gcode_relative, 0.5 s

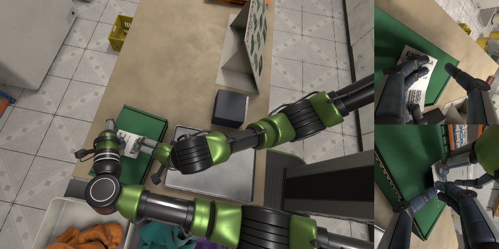R 733 91 118, 86 -12 -50, 48 -14 86, 0, tips 0 -8 145, 12 4 146, -12 7 146. L 822 69 116, 27 -51 -82, 32 -75 58, 27, tips 0 23 146, 12 -22 147, -12 -22 146. Base. Camera 590 201 727, 3 -34 -94, -97 -24 5

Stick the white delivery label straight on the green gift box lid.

T2 G91 G1 X-1.4 Y0.4 Z-7.2
